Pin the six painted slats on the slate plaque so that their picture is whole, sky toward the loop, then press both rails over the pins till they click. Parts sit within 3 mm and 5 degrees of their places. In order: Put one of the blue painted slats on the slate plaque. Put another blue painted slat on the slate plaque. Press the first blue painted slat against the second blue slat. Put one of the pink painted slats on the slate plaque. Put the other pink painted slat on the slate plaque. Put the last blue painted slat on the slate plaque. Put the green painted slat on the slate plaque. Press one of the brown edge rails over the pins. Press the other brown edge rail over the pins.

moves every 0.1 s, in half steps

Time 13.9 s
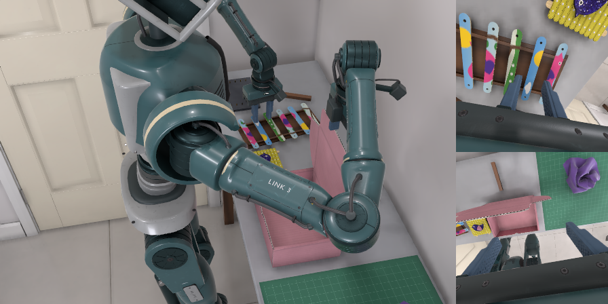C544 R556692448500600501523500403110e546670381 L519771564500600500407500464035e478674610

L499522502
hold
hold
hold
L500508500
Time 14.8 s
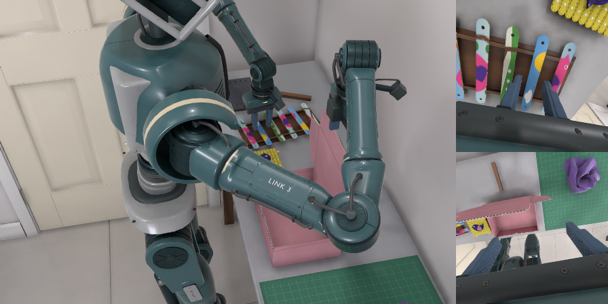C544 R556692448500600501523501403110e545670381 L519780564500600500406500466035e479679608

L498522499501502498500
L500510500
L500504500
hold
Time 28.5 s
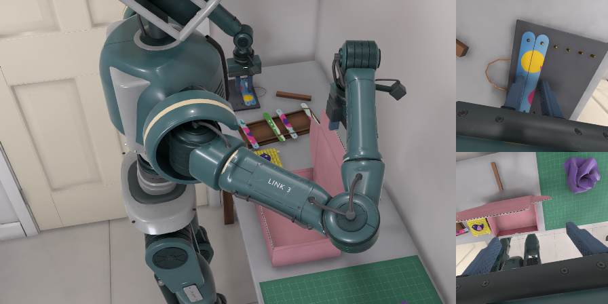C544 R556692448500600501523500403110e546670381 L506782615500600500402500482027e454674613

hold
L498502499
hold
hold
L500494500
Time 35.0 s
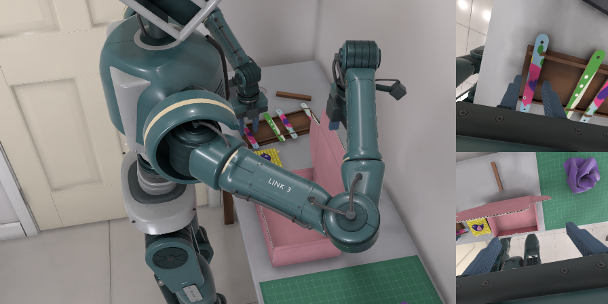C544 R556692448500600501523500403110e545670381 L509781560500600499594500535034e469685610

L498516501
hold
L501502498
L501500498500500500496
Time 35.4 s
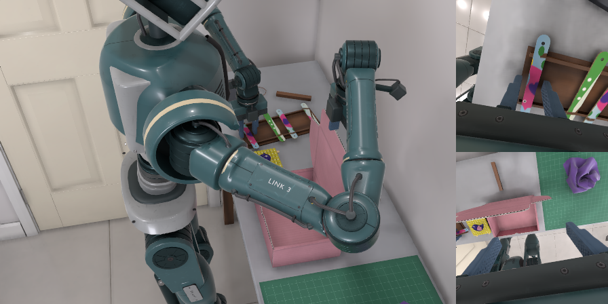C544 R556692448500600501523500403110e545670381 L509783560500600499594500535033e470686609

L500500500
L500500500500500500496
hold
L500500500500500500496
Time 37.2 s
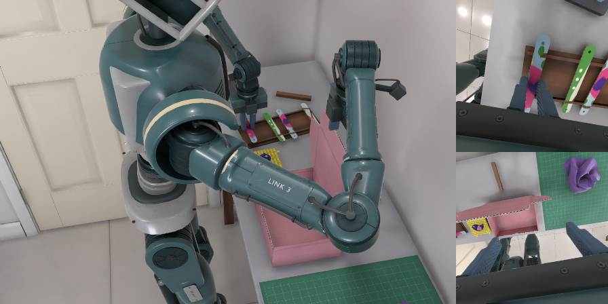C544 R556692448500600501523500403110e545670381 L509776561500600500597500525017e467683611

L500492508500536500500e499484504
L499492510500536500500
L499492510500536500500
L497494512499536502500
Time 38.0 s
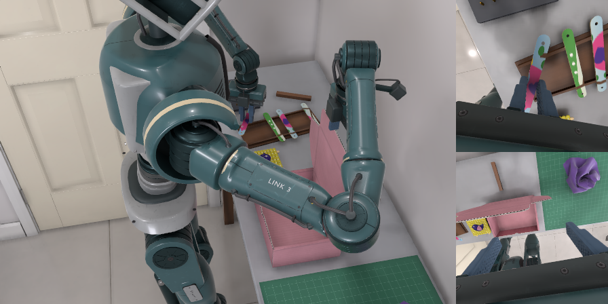C544 R556692448500600501523501403110e545670381 L508773566500600500595500469017e464678612

L499496518500536500500
L499496520500536500500
L498496522500538500500
L498496524500538500500
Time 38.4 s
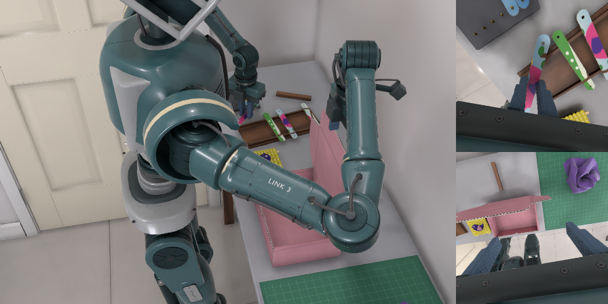C544 R556692448500600501523501403110e545670381 L508772571500600500582500443017e461676613

L498496524500538500500
L497498526500536500500
L497498528500536500500
L496498530500538500500
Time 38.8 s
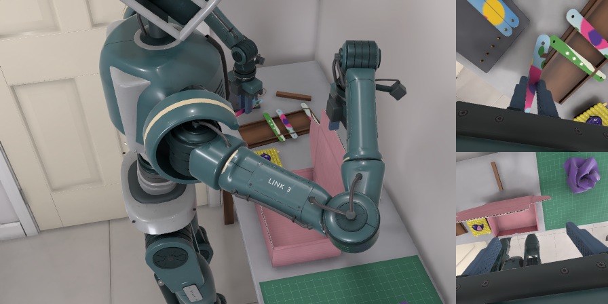C544 R556692448500600501523501403110e545670381 L507771577500600500564500423017e457674613

L496498530502538501500
L496498532502538501500
L496498532500536500500
L496500532500536500500
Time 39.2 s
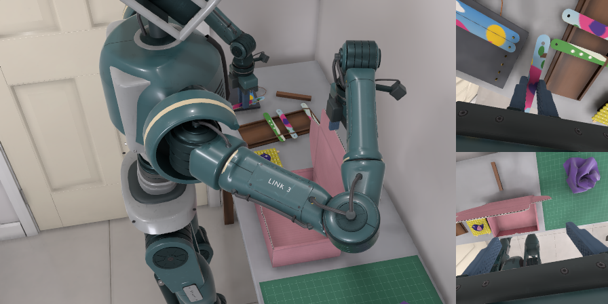C544 R556692448500600501523501403110e545670381 L506771583500600500540500408017e452673613

L496500532500538500500
L498500532500538500500
L497500534500538500500
L497500534500536500500
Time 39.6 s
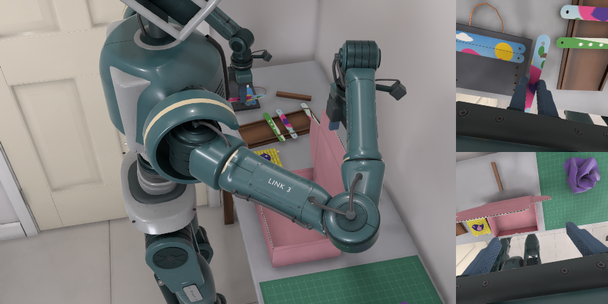C544 R556692448500600501523501403110e545670381 L505771591500600500512500401017e449672613

L497500534500538500500
L496500532500538500500
L496500530502538501500
L496502530502538501500
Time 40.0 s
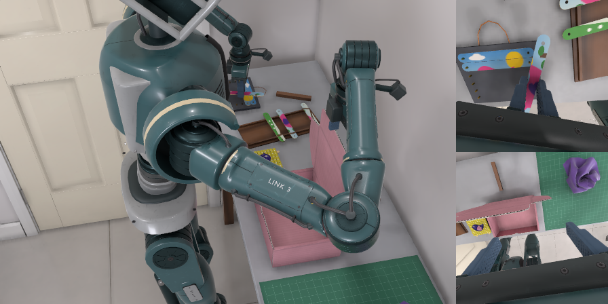C544 R556692448500600501523501403110e545670381 L504771598500600501483501401017e446671613

L497502528500538500500
L497502528500536500500
L497502526500536500500
L498502524500538500500
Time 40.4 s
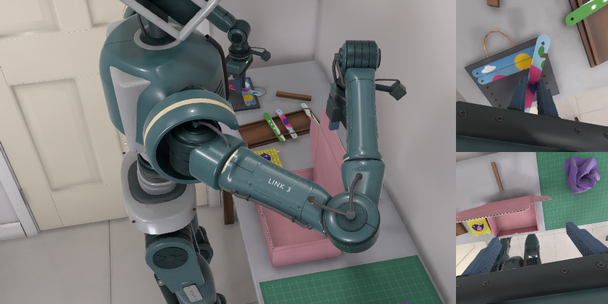C544 R556692448500600501523501403110e545670381 L503772604500600500456500410017e445671613

L498502522500538500500
L499504520500536500500
L497504518500538500500
L498504516500538500500
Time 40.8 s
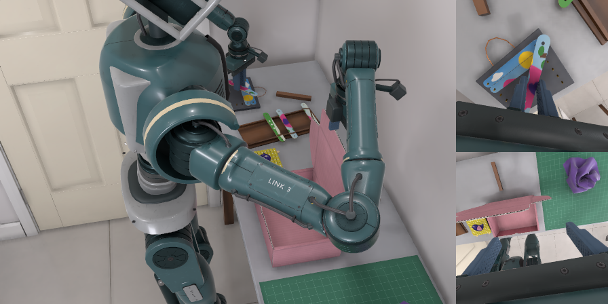C544 R556692448500600501523500403110e545670381 L502772608500600500433500426017e444671613

L500504516500536500500
L498506514500536500500
L498506514500538500500
L499506512500538500500
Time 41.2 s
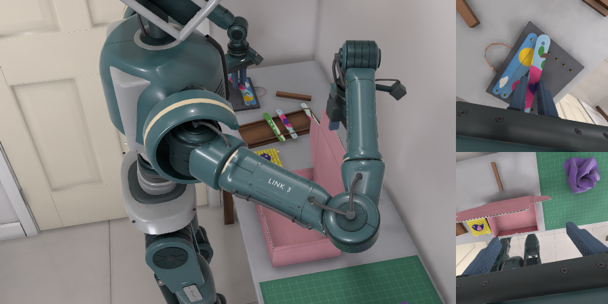C544 R556692448500600501523500403110e545670381 L502774611500600500415500448017e445671613

L499506510500538500500
L499508510500538500500
L500510508500536500500
L498510508500530500500e510498503
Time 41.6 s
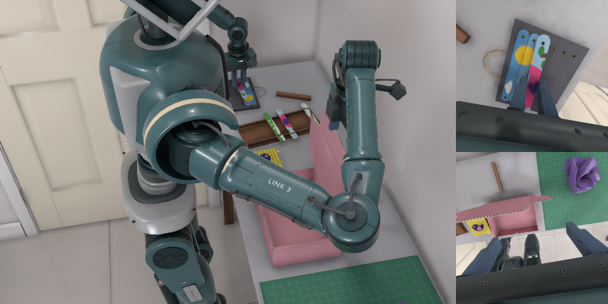C544 R556692448500600501523501403110e545670381 L502776613500600500404500473017e446671613

L498512506500524500500e512498503
L501518504501514498500e514502502
L499524502
L500520500
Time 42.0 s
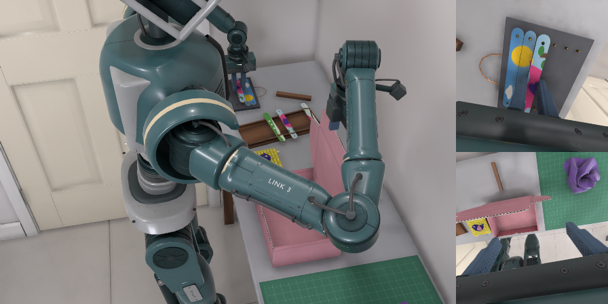C544 R556692448500600501523500403110e545670381 L502780614501600500402501482017e449671613

L500516500
hold
hold
L498500499
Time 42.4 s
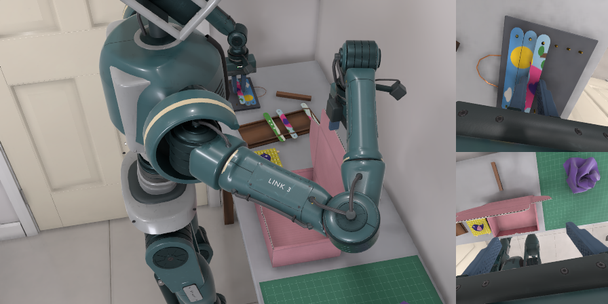C544 R556692448500600501523500403110e545670381 L502781614501600500402501482017e450672613

hold
hold
L498502499
L499502498500502500500
L499502498
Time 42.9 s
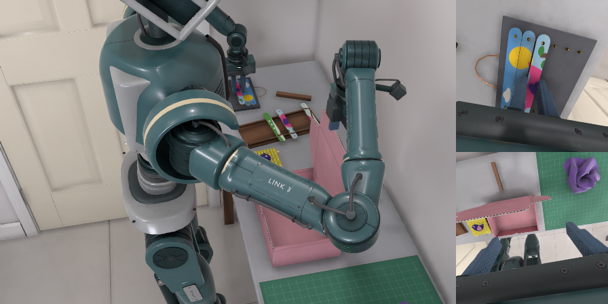C544 R556692448500600501523500403110e545670381 L501781614501600500402501482017e450672613

hold
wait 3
L501500502
hold
hold
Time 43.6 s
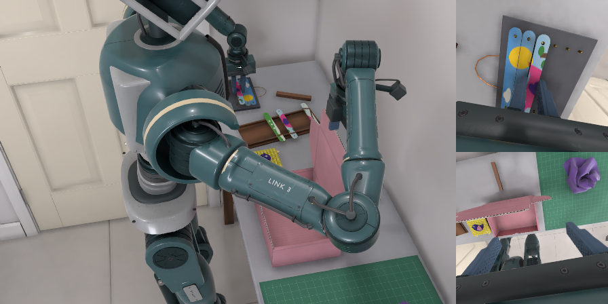C544 R556692448500600501523500403110e545670381 L501782614501600500402501483017e450672613

L500504500
L498506499
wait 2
L500500500
hold
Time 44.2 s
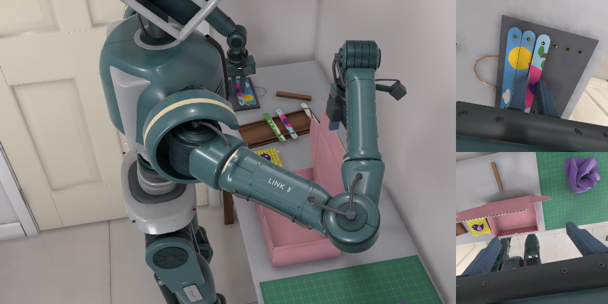C544 R556692448500600501523500403110e545670381 L501782614501600500402501482017e450672613

L500500500500500500514
L500500500500500500510
hold
hold
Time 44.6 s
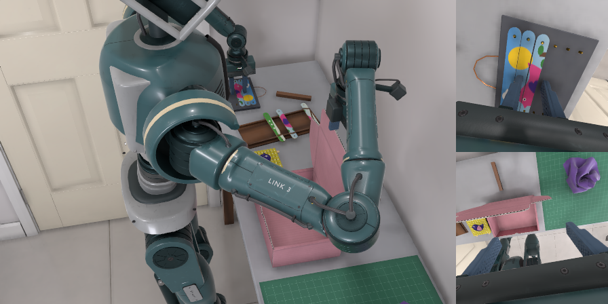C544 R556692448500600501523500403110e545670381 L501782614501600500402501482031e450672613

hold
hold
hold
hold
L500488500
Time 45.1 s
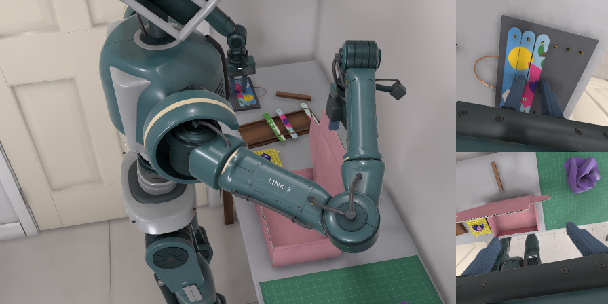C544 R556692448500600501523500403110e545670381 L501782614501600500402501482027e450672613

L500478500500500500503
L500474500
L500474500
L503478497
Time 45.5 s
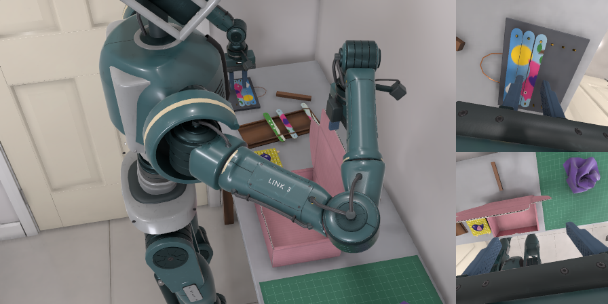C544 R556692448500600501523500403110e545670381 L501776614501600500402501482030e447671613

L508482492
L517482482499498502500
L529482468500496500503
L541484453500494500500
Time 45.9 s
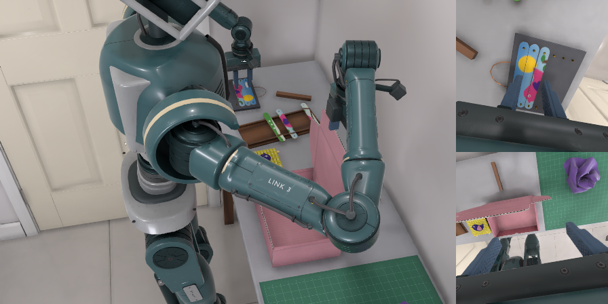C544 R556692448500600501523500403110e545670381 L506773609501600500402501480033e447671613

L551484439500494500500
L562486429500494500500
L565492424500494500500e575506497
L565500426500492500500
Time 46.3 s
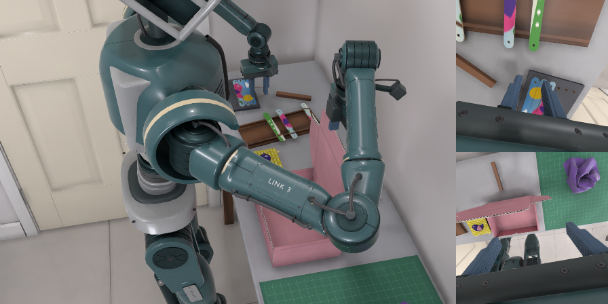C544 R556692448500600500523500403110e545670381 L520770593501600500403501476033e460672613

L565504426500492500500
L565510426500492500500
L565512426500494500500
L556516436500494500500
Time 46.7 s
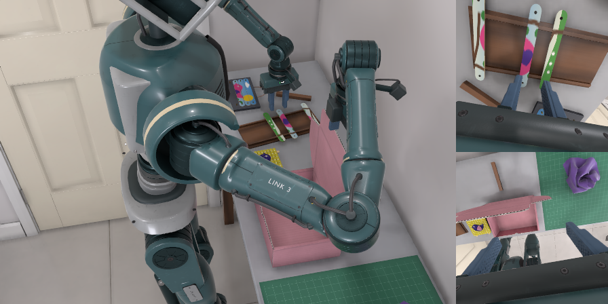C544 R556692448500600501523500403110e545670381 L534772578500600501405500470033e478676609

L545520448e563512473
L527522468498498499500
L512522485
L503528495500498500500
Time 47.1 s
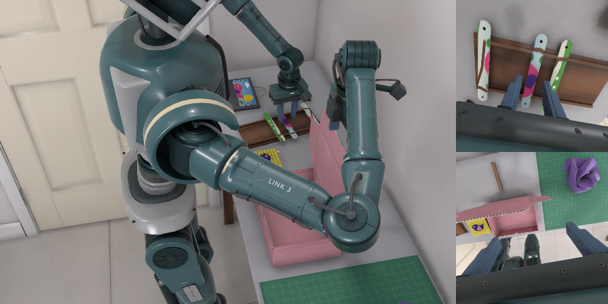C544 R556692448500600501523500403110e546670381 L539777571500600500405500468033e488679605

L501530498
L500524500
L500514500
L500510500
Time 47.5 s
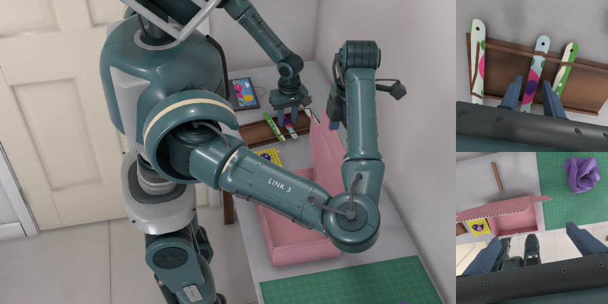C544 R556692448500600501523500403110e545670381 L539782571500600500405500468033e490681603

L500508500
hold
hold
L500500500500500500496
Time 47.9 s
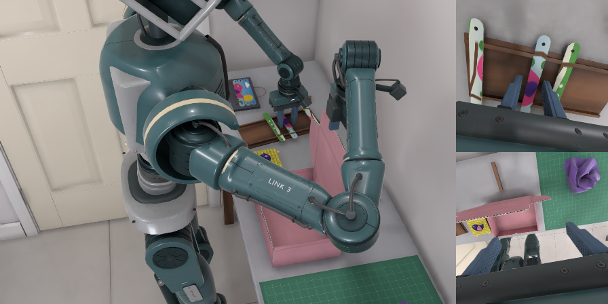C544 R556692448500600501523500403110e545670381 L539783571500600500405500468033e490682603

hold
L500500500500500500496
hold
L500500500500500500496
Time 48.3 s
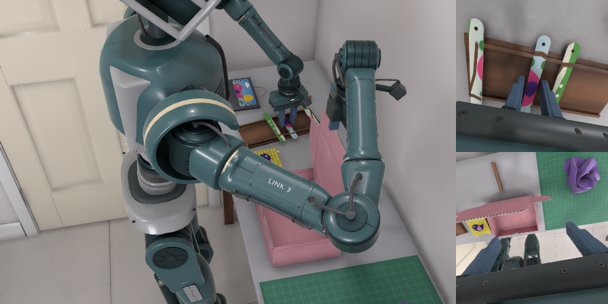C544 R556692448500600501523500403110e545670381 L539783571500600500405500468022e490682603

hold
L500500500500500500496
hold
L500500500500500500496
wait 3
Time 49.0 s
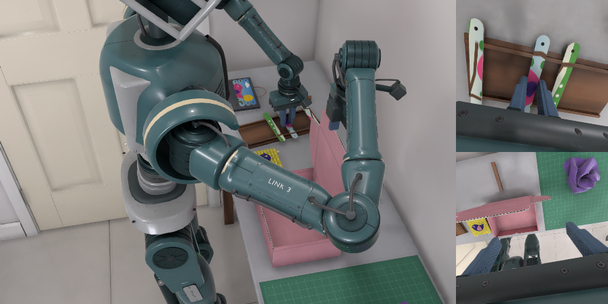C544 R556692448500600501523500403110e545670381 L539783571500600500405500468017e490682603

L500492500
L500484500
L500480500
L499478502
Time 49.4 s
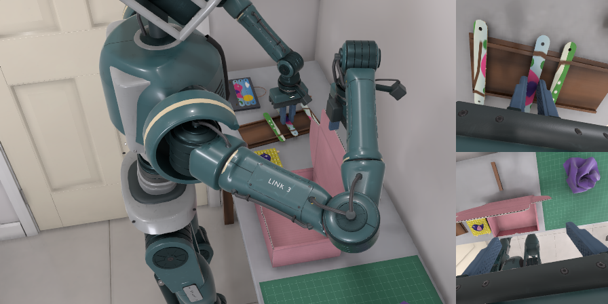C544 R556692448500600501523500403110e545670381 L539779571500600500405500468017e489681604

L499480502
L497482503500502500500
L489482510
L480482520
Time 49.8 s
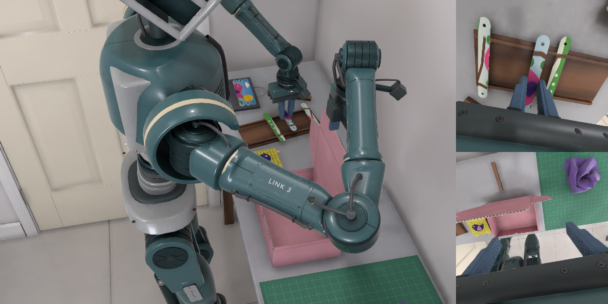C544 R556692448500600501523501403110e545670381 L538775573500600500405500469017e487678606

L467484533500502500500
L455484544500506500500
L443486559500506500500
L432488569500506500500
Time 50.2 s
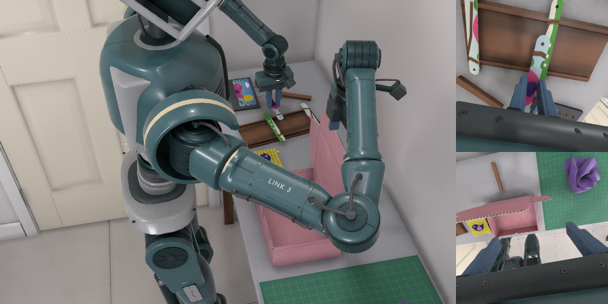C544 R556692448500600501523501403110e545670381 L527772584501600500404501472017e474675610

L428492570500506500500
L428496570499508502500
L430504570499508502500
L427508574500508500500
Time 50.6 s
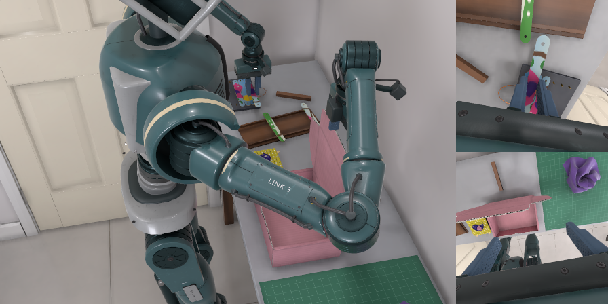C544 R556692448500600501523501403110e545670381 L511772599500600500403500478017e455672613

L430510570500506500500
L436512564502506501500
L451514551
L468516535500504500500
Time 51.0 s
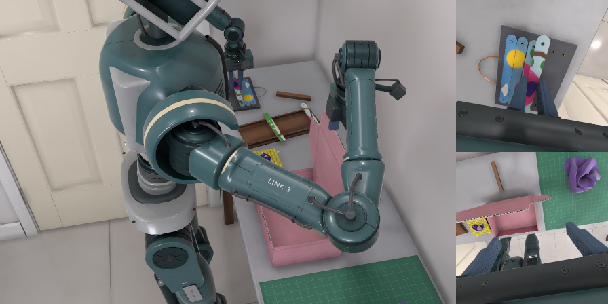C544 R556692448500600501523501403110e545670381 L499774612500600500402501481017e443670613

L482522520
L492524506
L500522500
L501520498
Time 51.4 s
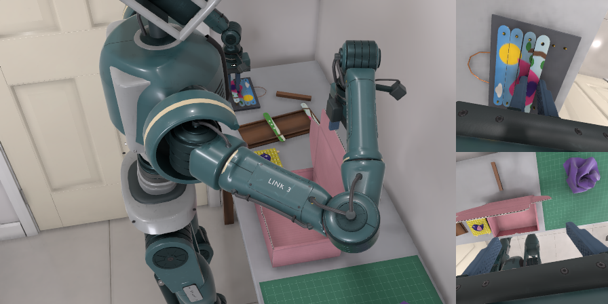C544 R556692448500600501523500403110e545670381 L497779613500600500402500482017e444671613

L500514500
L500508500
L500504500
hold
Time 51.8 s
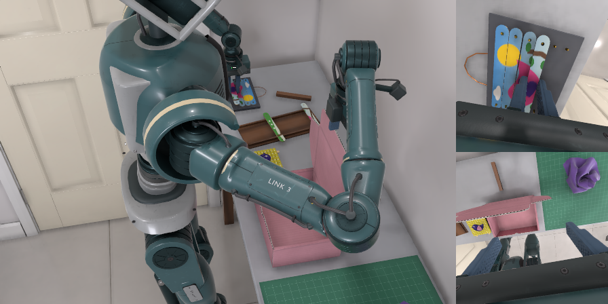C544 R556692448500600501523500403110e545670381 L497781613500600500402500482017e446672613

hold
L500502500
hold
L498502499
L500504500
